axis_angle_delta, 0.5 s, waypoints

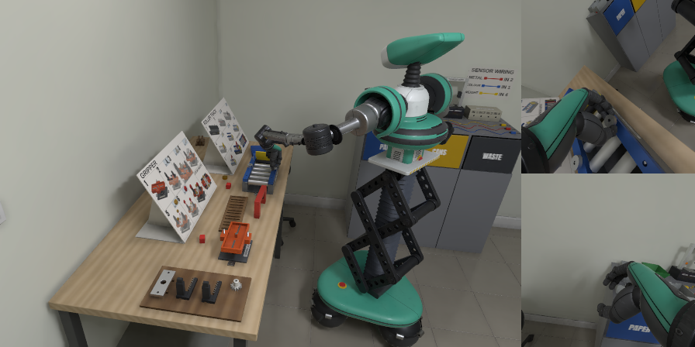R 461 -399 1047, 61 -6 -79, 41 -82 38, 36, tips 15 21 124, 24 73 125, 6 73 125, -10 40 66, -21 39 60. L 401 379 921, 1 1 -100, -37 93 0, 17, tips 16 -31 124, 24 -63 125, 6 -64 125, -10 -42 56, -22 -42 51. Base. Camera -689 1448 1686, 66 -59 -47, -66 -75 3

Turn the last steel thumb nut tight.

right position: 0.1 0.0 0.0; gripper: 3.6; thumb: 0.0 -0.1 0.0; middle: 0.0 0.0 0.0; ring: 0.0 0.0 0.0; little: 0.0 0.0 0.0
left position: 0.1 -0.2 -0.1; rotation: 0.00 0.00 -1.00 57.6; gripper: 0.2; thumb: -0.2 -1.8 -0.6; index: -0.2 0.6 -0.2; middle: 0.0 0.8 -0.3; ring: 0.0 0.0 0.0; little: 0.1 0.1 0.1
base: 0.0 0.0 0.0
